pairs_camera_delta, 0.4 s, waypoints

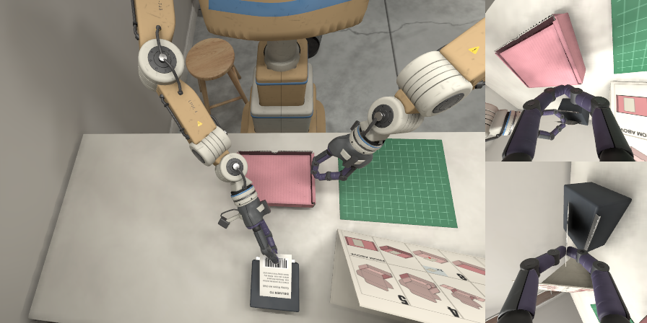R 76 227 602, 44 90 4, 16 -13 98, 0, tips 0 -7 146, 0 6 146. L 197 36 633, -30 50 81, 89 46 5, 0, tips 0 3 145, 0 -7 146. Base. Camera 1573, -15 -34 -93

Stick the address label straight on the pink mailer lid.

R: position x=-3 y=-3 z=-11 grip=+1 thumb thumb_x=+0 thumb_y=+7 thumb_z=-3 index index_x=+0 index_y=-8 index_z=-3 | L: position x=+0 y=+0 z=+0 thumb thumb_x=+0 thumb_y=-29 thumb_z=-21 index index_x=+0 index_y=+42 index_z=-34 | base forward=+0 left=+0 turn_left=+0.0
